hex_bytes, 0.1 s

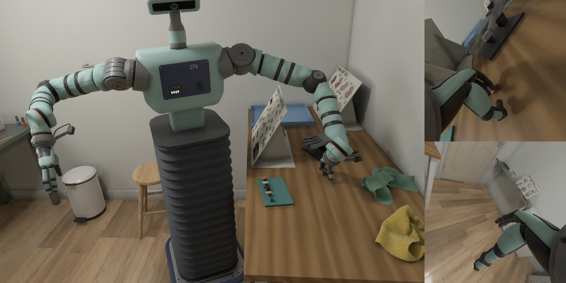R -524 454 766, 0 100 0, 27 0 -96, 81, tips 13 -10 103, 18 89 104, 3 90 105. L 410 668 1011, 0 100 0, 9 0 -100, 15, tips 14 -20 90, 14 -58 92, 5 -37 62. Base. Camera 676, -4 42 91, 100 8 0

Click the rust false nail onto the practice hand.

8008008008008008000008008008008008008008008008008057E87FC800800800CFD800800800800800800800800800800800800
